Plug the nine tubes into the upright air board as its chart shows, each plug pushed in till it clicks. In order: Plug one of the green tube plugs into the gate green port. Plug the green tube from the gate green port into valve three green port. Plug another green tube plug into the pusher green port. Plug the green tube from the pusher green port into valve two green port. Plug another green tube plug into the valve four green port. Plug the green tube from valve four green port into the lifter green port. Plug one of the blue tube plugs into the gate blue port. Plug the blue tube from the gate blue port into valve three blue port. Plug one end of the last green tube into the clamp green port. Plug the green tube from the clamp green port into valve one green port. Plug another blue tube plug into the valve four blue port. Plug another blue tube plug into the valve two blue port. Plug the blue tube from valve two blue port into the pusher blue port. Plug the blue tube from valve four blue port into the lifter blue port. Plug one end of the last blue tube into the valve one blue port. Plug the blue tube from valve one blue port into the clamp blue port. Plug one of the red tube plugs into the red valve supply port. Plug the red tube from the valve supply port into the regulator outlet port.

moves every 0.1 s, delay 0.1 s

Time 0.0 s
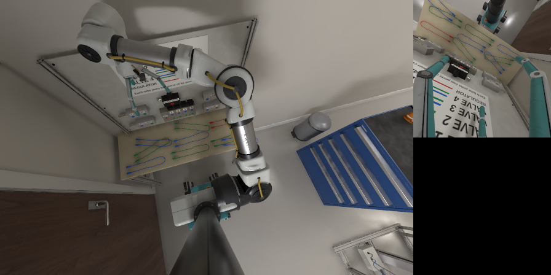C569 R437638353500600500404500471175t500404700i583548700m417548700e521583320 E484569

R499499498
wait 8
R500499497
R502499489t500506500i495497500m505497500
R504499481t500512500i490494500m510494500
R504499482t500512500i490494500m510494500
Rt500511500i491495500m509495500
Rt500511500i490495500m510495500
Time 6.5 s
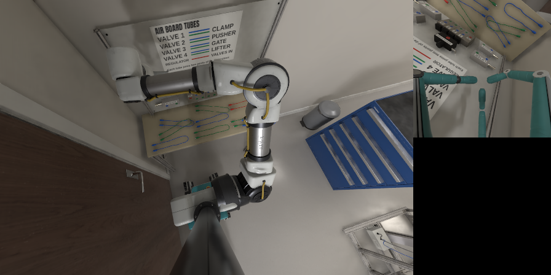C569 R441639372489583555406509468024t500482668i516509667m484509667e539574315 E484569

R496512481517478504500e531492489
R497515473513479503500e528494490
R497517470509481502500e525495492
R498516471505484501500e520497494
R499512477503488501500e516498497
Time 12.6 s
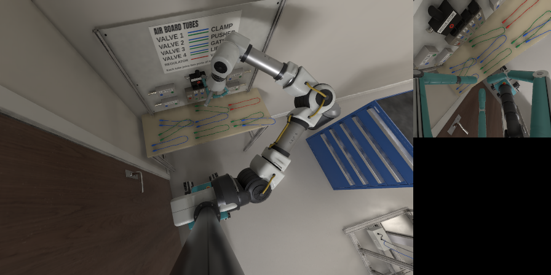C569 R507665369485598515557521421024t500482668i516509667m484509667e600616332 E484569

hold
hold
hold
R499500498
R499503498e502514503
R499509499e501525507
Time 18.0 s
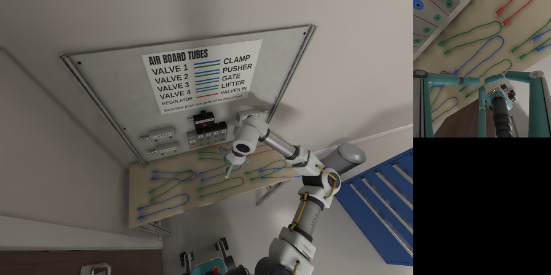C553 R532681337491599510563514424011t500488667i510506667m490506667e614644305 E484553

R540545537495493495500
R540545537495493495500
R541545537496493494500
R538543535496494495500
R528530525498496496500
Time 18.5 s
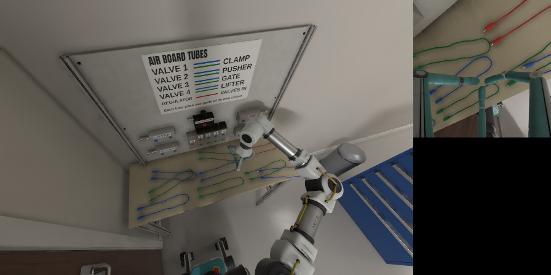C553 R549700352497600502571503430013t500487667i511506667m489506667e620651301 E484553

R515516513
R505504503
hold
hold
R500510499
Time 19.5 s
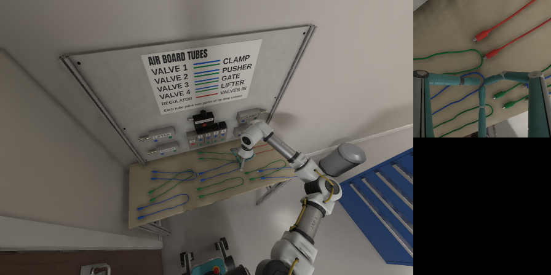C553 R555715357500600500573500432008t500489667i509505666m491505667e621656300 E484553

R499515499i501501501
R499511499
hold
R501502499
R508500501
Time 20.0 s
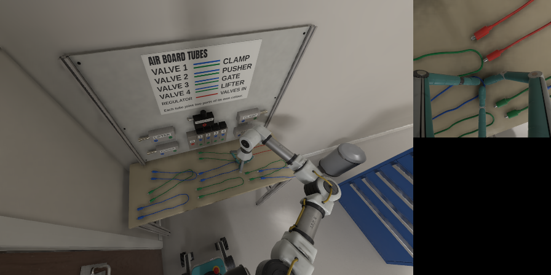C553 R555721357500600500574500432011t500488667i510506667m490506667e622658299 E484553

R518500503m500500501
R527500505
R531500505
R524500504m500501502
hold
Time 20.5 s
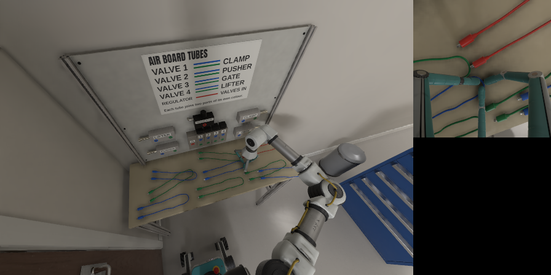C553 R563721359500600500574500432010t500488667i510506667m490505666e625659297 E484553

hold
R501500499500500499500m501502502
R501500499
hold
hold
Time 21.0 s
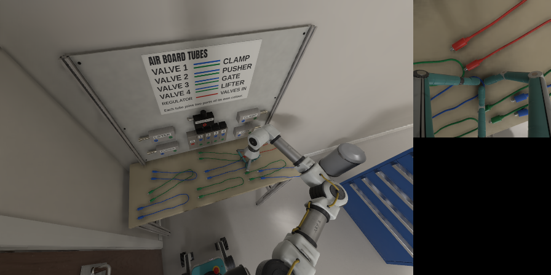C553 R565721360500600500574500432010t500488667i510506667m490505667e626658295 E484553

R500500499m500503502
hold
R499496499t500496500i504502500m495505502
R499485498t500494500i506503500m492507502e500494500
R496475497501498501500t500494500i505503500m491507502e500491500
R489469493502495502500m496502500
R482470488503491504500t500499500m500498499
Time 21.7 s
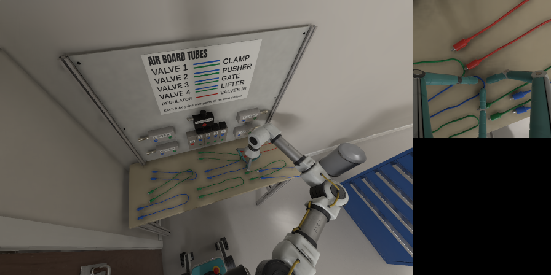C554 R565718359500600500574500433024t500483667i515508667m484512669e626657295 E484553

R473473483504486505500m502497498
R466476479505483507500
R462479476505480508500
R460483475505479509500
R460489474505479510500
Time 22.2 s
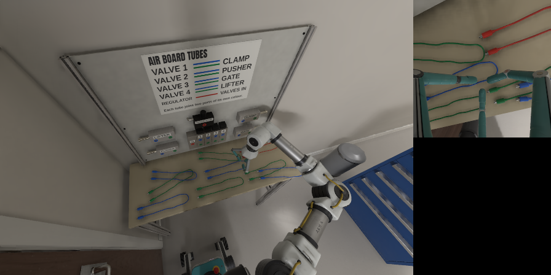C553 R554707354492600505585509448024t500482667i516509668m484510667e626655295 E484553

R459493475504479510500
R460496475503479511500
R459498475502479511500
R460498475502479511500e500504500
R460498475502479511500e499504501
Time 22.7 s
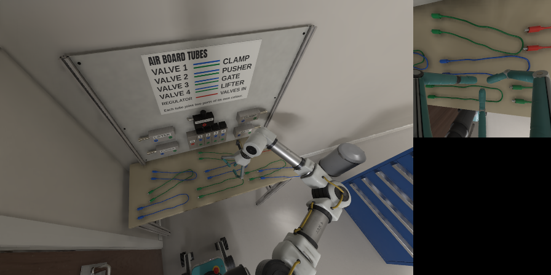C553 R537704344477597506594524476024t500482667i516509668m484510667e627656294 E484553

R460499475501479511500e497505503
R459499475500479511500
R459499475499479511500
R459499475499479511500
R460500475499479511500
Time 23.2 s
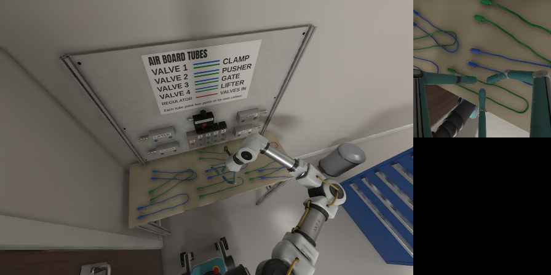C553 R519704333462592498592538505024t500482667i516509668m484510667e624658297 E484553

R460500474498479511500
R460501475497479511500
R464500478497482510500
R476500485498488507500
R488499492
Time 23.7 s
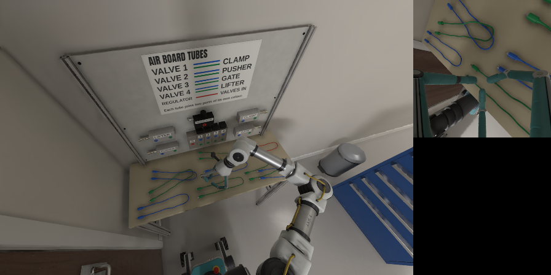C553 R503704322451586482580552529024t500482667i516509668m484510667e618664303 E484553

hold
hold
hold
R491511496e497502502
R483523494500499499500e492506506
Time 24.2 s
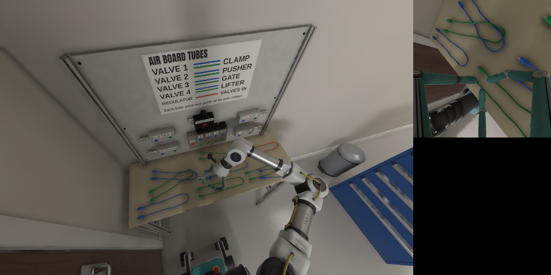C553 R500704320449584479577555533024t500482667i516509668m484510667e616665304 E484553

R477531492
R477531493
R481526493
R486520494
R489514495
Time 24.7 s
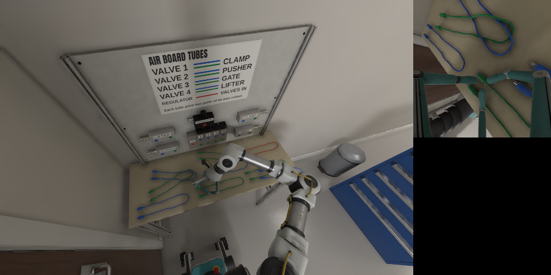C553 R492716318451584478577554533024t500482667i516509668m484510667e612668307 E484553

R492510497
R494506497
R497504498
hold
Rm500500501
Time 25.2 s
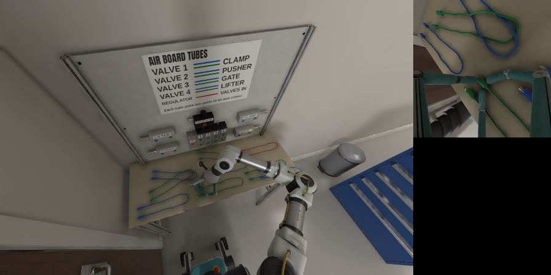C553 R490719317451584478577554533023t500482667i515508667m484509667e609670309 E484553

hold
Rm501500502
Rt500505500i496498501m504499501
hold
Rt500505500m504499500
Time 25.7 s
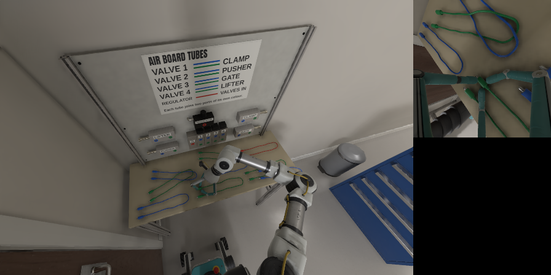C553 R490719317451584478577554534019t500484667i514507667m485508667e609670309 E484553

Rt500505500i496498500m504499500
Rt500500501i495498500m504499500
Rt500499500i499500500m504499501
Rt500501500i499500499m501501500
Rt500505498i496498497m504499498
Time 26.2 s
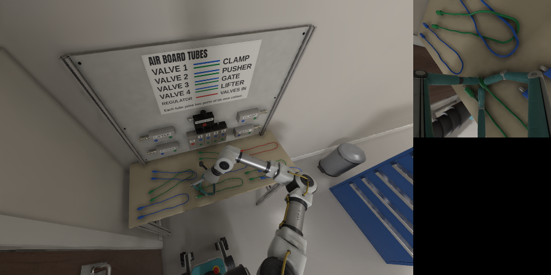C553 R489719317451584478577554533013t500487668i510505668m487505667e609670309 E484553

Ri494497497m505499498
Rt500505498m505499498
Rt500504498i494497497
R499503499t500504498i494497496m507498497
Rt500505498i493496496
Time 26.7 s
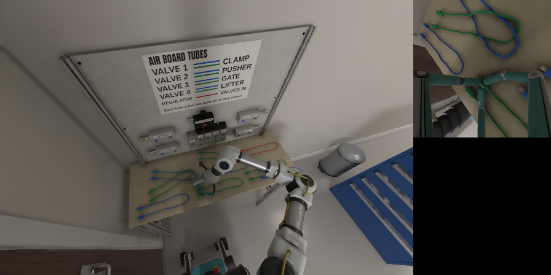C553 R489719317451584478577554533011t500490666i510505668m487505667e609670309 E484553

Ri492496495m508497496
hold
Rt500505498i491495494m510497495
hold
hold
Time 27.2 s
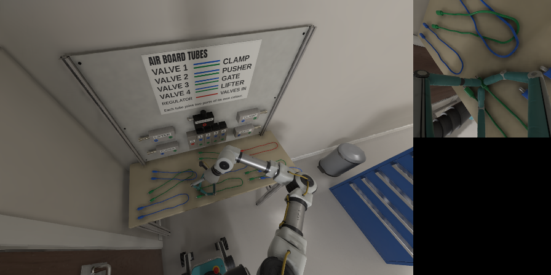C553 R489719318451584478577554533009t500492664i510505667m487505667e609670309 E484553

R499496499
R499490499
R500482499500501501500
R503475501500502501500t500502500i490497495m509497496
R510473505500506501500t500501501i491498496m507498497
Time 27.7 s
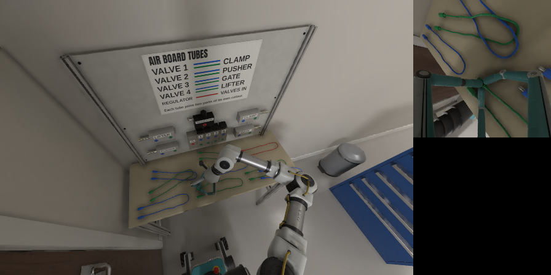C553 R490716317450584478577554533007t500494663i511503667m488505667e609669308 E484553

R518474510500510502500
R528478516499515503500
R536481521499520503500
R540485525499523504500
R542486526500524504500
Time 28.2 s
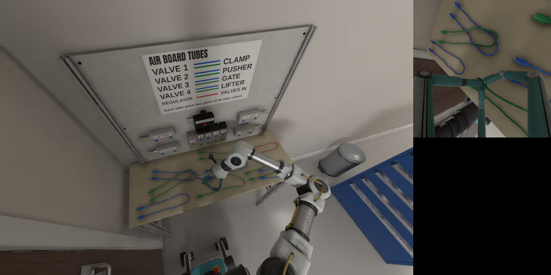C553 R499706324444582487580557518007t500494664i510503668m488505667e618666302 E484553

R542487526500524504500
R543487526500524504500
R542488527500524504500
R543489526500524504500
R542489526501525503500
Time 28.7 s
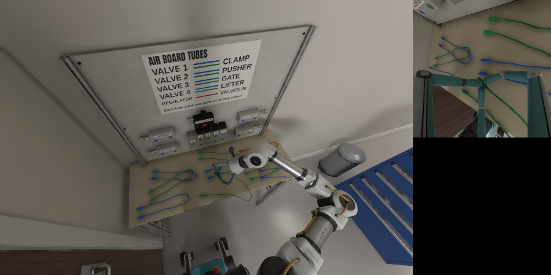C553 R516701337438578507578562490007t500494664i510503668m488505667e633662287 E484553

R542489526502525503500
R542489526502525503500
R542489526502524504500
R543488526502524504500
R543488526502524503500
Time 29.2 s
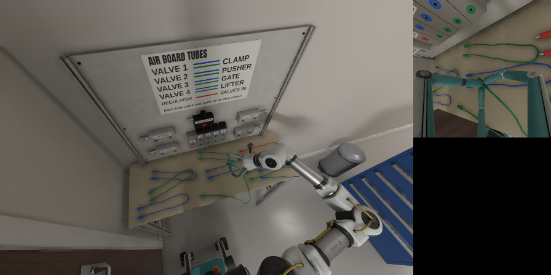C553 R533697350441575530566566465007t500494664i510503668m488505667e642658272 E484553

R543487527503525503500
R542487527503525503500
R542487526504525502500
R542487526504524502500
R542488526504524502500e505498487
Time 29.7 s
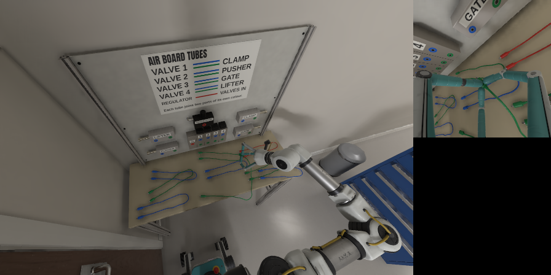C553 R552692363452571552548571448007t500494664i510503668m488505667e646654262 E484553

R542487526503524502500e503499491
R540488527504524502500e501500496
R536489528504522501500e500501501
R526494529503518501500
R514498532502513500500
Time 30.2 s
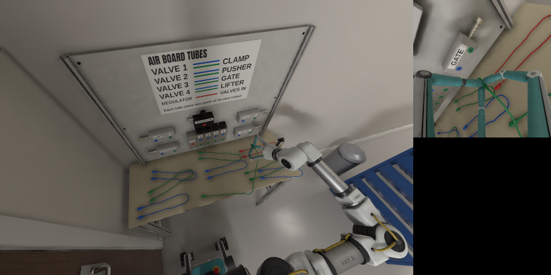C553 R570687376470567568527575439007t500494664i510503668m488505667e647653258 E484553

R502502535
R494505535
R493504525
R495502513
hold
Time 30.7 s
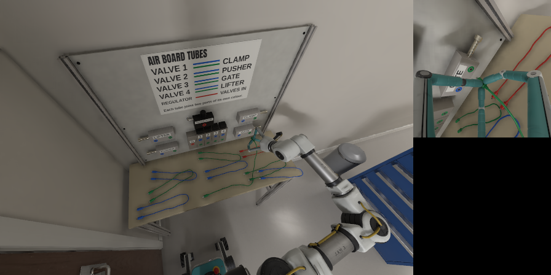C553 R571689389476566571522575437007t500494664i510503668m488505667e643655268 E484553

Rm507497497
hold
hold
hold
R498498503501503501500m508497496
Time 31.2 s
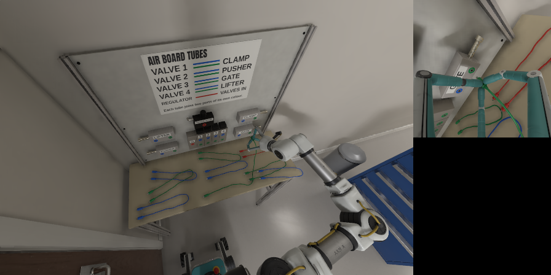C553 R571689390476566571522575438007t500494664i510503668m488505667e643656269 E484553

R498497507501505501500
R496496510502507501500t500501499
R496495511502508500500
R496495509502506500500i492498496
R497496507
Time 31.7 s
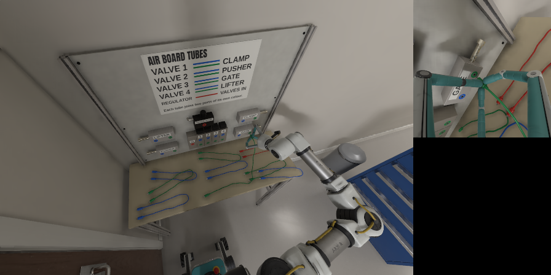C553 R570688393481564574516577438007t500494664i510503668m488505667e642656272 E484553

R497498506
R498498505501501500500
R498498504505501501500
R498498502508500502500i491498496
R499499501508500502500t500501500i490497495m509496495
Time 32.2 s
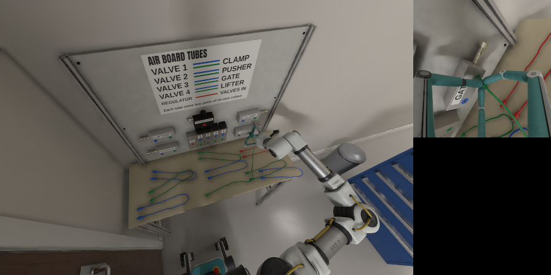C553 R570688396482562577514579440007t500495663i510503668m488505667e640657275 E484553

Rt500502500i489497494m510496495
R498498501t500502499i489496494m510495494
hold
hold
hold
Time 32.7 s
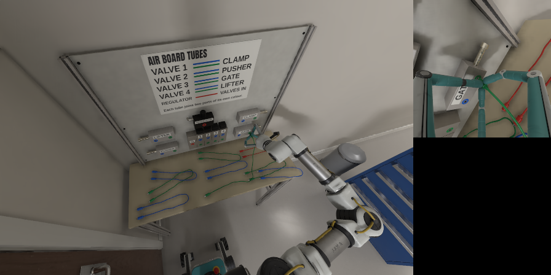C553 R570687397481557580513582444007t500495663i511503668m488506667e641657272 E484553

R498498501505500501500i488497494m510495495
R498498501511500502500t500501500
R498499501515500503500
R498499501517500504500
R498498501517499504500
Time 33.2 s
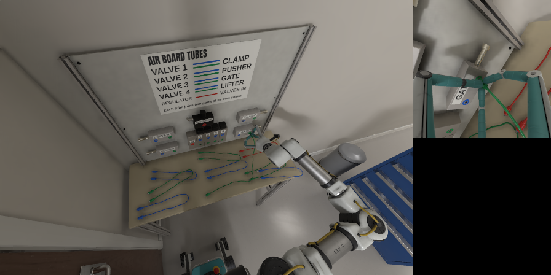C553 R570687398480547586511588454007t500495663i511503668m488506667e643656270 E484553

R497498501516499503500
R497498500512499502500
R497498500
hold
hold
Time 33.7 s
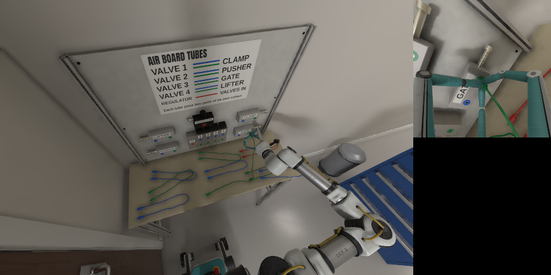C553 R569686398478531592507595469007t500495663i511503668m488506667e645656265 E484553

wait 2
Ri494498497m505497498
R498497500500499500500t500501500i499500500m501500500
R498498498500498500500t500499500i501500500m499500500
R499499497500497500500t500498500i501501500m498501500
R500501494500497500500t500496500i502501500m498501500
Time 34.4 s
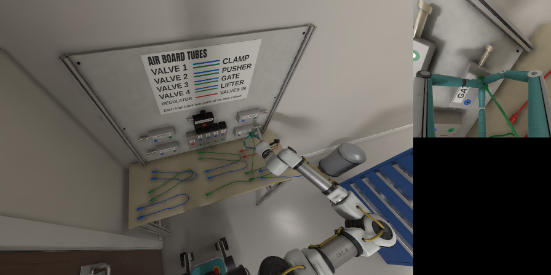C553 R569686398477531592508595470008t500495663i512503668m488506667e645655264 E484553

R502502492500497500500t500496500i502502500m498502500
R502502490500497500500t500493502i504503500m496503500
R501502491500497500500t500493503i503503500m498502501
R500501493t500494503i501503499
Rm501499501
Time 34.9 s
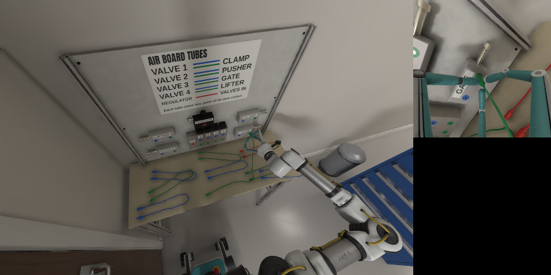C553 R570687395473531591509595470021t500486666i516507668m484509667e646654261 E484553

Rt500498501m501499500
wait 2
R499498499501499500500t500505500i496498500m505498499
R498498499
Rt500505500i496498500m505498499
Rt500505500i496498500m504497500
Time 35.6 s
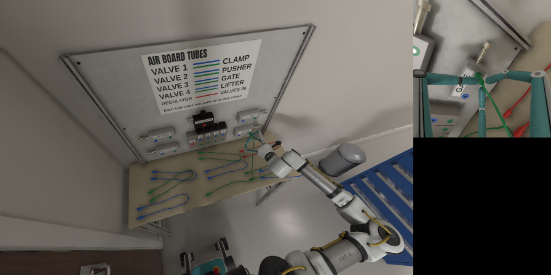C553 R570687395472531591509595471014t500487667i512507667m488507667e647654260 E484553

Rt500505500i496498500m504497500
R498498499t500505500i496498500m504497500
R498497501t500499500i496498500m500500501
R498496503t500503498i497498498m504498498
R498496506t500505497i494496496m507496496
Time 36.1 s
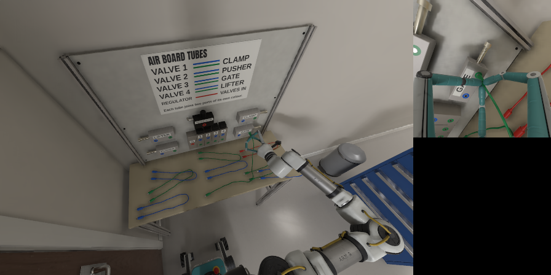C553 R569687395472531591509595471005t500492667i508505668m492505668e647654260 E484553

R497496507t500505498i495497497m506497496
R497497508500500500500t500503499i495497498m506496497
R497498509
R497499510t500503499
R496499510t500504499i494496498m507496498
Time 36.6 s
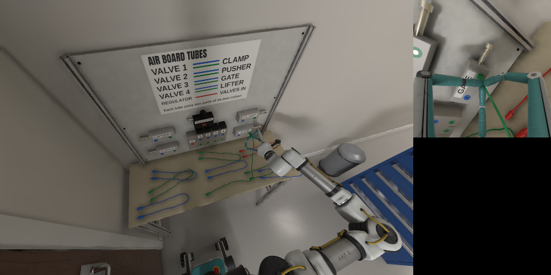C553 R569686397472531591509595471004t500494666i508505666m492505666e646655262 E484553

hold
Rt500505498i493495497m508495497
Ri492494497m509494497
Rt500506497i491493496m510493496
hold
Rt500507497i490493496m511493496
Rt500505497i491493496m509493496
R498499504t500498500i498497499m503497499
R498499501t500490502i505502502m495502502
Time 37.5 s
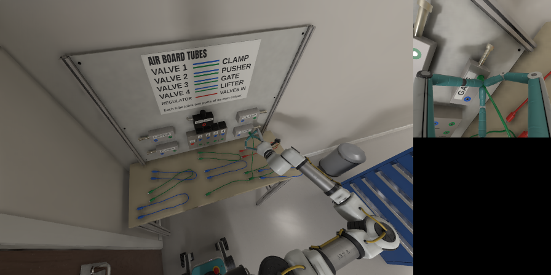C553 R569686398472530591509595471004t500494665i508506665m492506665e645655264 E484553

R499498499t500488503i508504503m492504503
R500498496t500488503i509505503m491505503
R501498493t500496501
R502498488i502500500m499500500
R503498483i500499500
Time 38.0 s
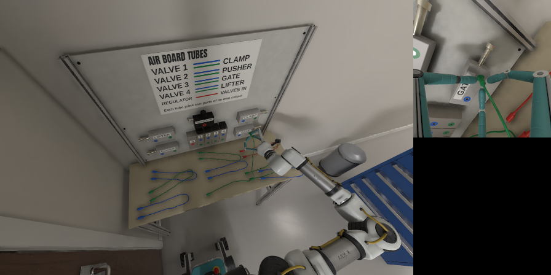C553 R569686396472531591509595471025t500481668i516510668m484510668e646654261 E484553

R505496478498500499500i499499500
R507492472495500498500
R509486466490500497500e507491473
R510481461485500496500e506491473
R509477458482499495500e505493476
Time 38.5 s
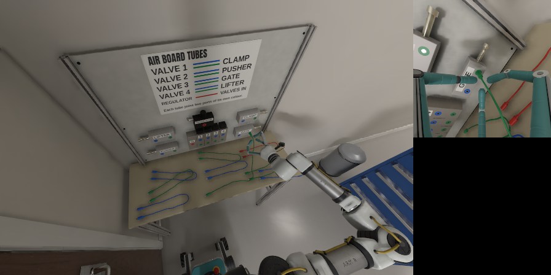C553 R572685388473535590510594466024t500482668i516509667m484509667e648651254 E484553

R506478457481496494500
R498483459483492495500
R488491463486487495500
R480499468490483496500
R473505472493479497500
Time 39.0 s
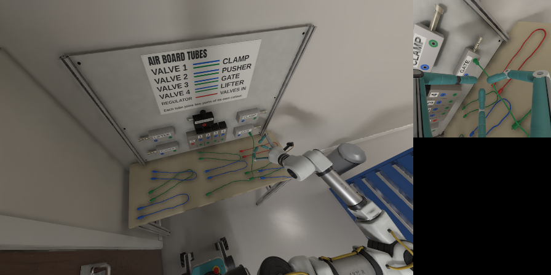C553 R574679371471557577520582446024t500482668i516509667m484509667e650649246 E484553

R470508474495478498500
R469509475496477498500
R469509475496477498500
R468510475496476497500
R468509475496476497500
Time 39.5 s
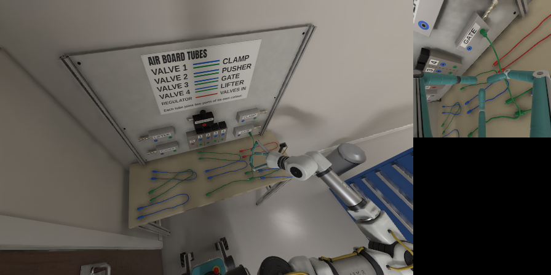C553 R561683359453565560540576449024t500482668i516509667m484509667e650649246 E484553

R468510475496476497500
R469509475497477497500
R468509474497477496500
R468509474498477496500
R468510475498476496500
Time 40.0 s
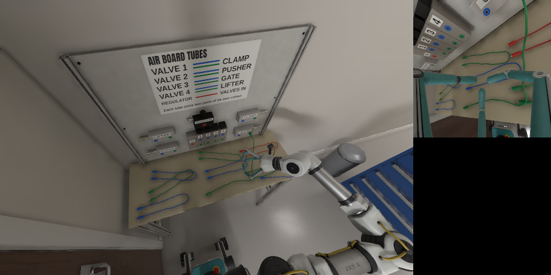C553 R548688348440570539558572462024t500482668i516509667m484509667e649651252 E484553

R469510475498477496500
R469510475498477495500
R469509475498477495500
R468509475499477495500
R469509475499477495500
